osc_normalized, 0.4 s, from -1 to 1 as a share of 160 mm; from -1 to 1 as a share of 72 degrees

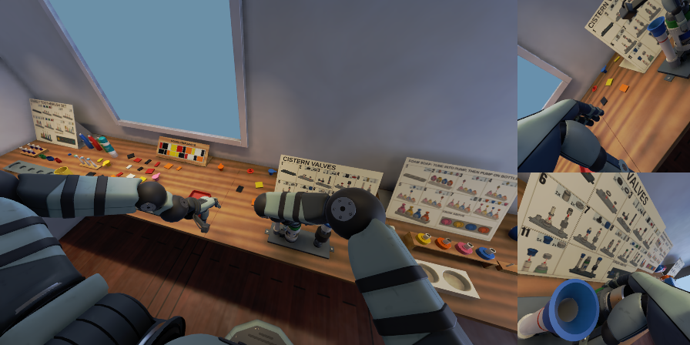R 511 -12 125, 0 0 -100, 68 -73 0, 73, tips 13 -4 105, 18 82 105, 3 82 105, -10 83 102. L 416 289 191, 0 -1 -100, -100 9 0, 81, tips 13 10 103, 18 -89 104, 3 -89 105, -11 -90 102. Base. Head 16 44. Camera 134 26 751, 69 20 -70, 28 -96 0

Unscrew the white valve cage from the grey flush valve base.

[0.003, -0.002, 0.009, 0.004, 0.002, -0.028, -0.13, 0.000, 0.093, 0.003, 0.000, -0.087, 0.000, 0.000, -0.086, 0.000, 0.000, -0.086, 0.000, 0.000, -0.002, 0.000, 0.000, 0.000, 0.000, -1.00, 0.000, 0.000, 0.000, 0.000, 0.000, 0.000, 0.000, 0.000, 0.000, 0.000, 0.000, 0.000, 0.000, 0.000, 0.000, 0.000, 0.000]
